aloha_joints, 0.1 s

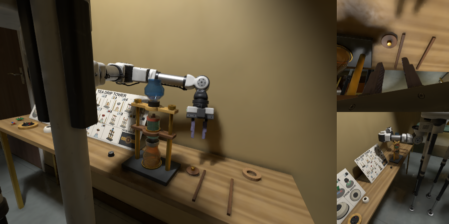R joints -13 89 94 103 72 82 79, 560 -328 158, -33 -7 -94, 22 -97 0, 35. Torso joints 657. Base. Camera -72 -369 432, 92 26 -28, 29 -96 6
[-0.230, 1.560, 1.638, 1.800, 1.257, 1.438, 1.377, 0.32, 0.657, 0.000, 0.000, 0.000]

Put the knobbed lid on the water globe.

[-0.234, 1.508, 1.703, 1.811, 1.323, 1.384, 1.380, 0.32, 0.657, 0.000, 0.000, 0.000]
